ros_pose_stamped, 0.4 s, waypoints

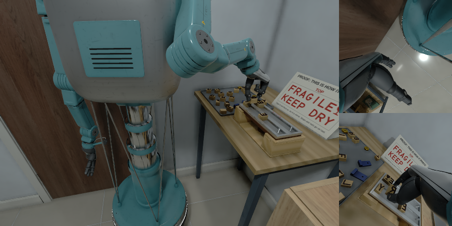R 30 -488 932, -1 1 -100, 27 -96 -2, 13, tips 15 26 124, 15 64 125, 6 45 62. L -74 279 542, -82 -3 -57, -54 -29 79, 96, tips 15 12 123, 21 -106 124, 4 -106 125. Base. Camera -648 -204 1268, 85 8 -52, 8 -100 -3
right_pose: {position: {x: 0.0300, y: -0.4884, z: 0.9322}, orientation: {x: -0.990, y: -0.139, z: 0.003, w: 0.008}}
right_gripper: {position: 0.0132}
right_thumb: {thumb_x: 0.0150, thumb_y: 0.0265, thumb_z: 0.1242}
right_index: {index_x: 0.0151, index_y: 0.0641, index_z: 0.1252}
right_middle: {middle_x: 0.0061, middle_y: 0.0452, middle_z: 0.0624}
left_pose: {position: {x: -0.0737, y: 0.2786, z: 0.5418}, orientation: {x: 0.716, y: -0.522, z: -0.364, w: 0.285}}
left_gripper: {position: 0.0960}
left_thumb: {thumb_x: 0.0152, thumb_y: 0.0120, thumb_z: 0.1231}
left_index: {index_x: 0.0212, index_y: -0.1057, index_z: 0.1242}
left_middle: {middle_x: 0.0041, middle_y: -0.1062, middle_z: 0.1253}
base: {forward: 0.0000, left: 0.0000, turn_left: 0.000}

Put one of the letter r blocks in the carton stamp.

right_pose: {position: {x: 0.0339, y: -0.4861, z: 0.9130}, orientation: {x: -0.991, y: -0.132, z: 0.002, w: 0.007}}
right_gripper: {position: 0.0000}
right_thumb: {thumb_x: 0.0158, thumb_y: 0.0397, thumb_z: 0.1211}
right_index: {index_x: 0.0169, index_y: 0.0518, index_z: 0.1217}
right_middle: {middle_x: 0.0060, middle_y: 0.0454, middle_z: 0.0626}
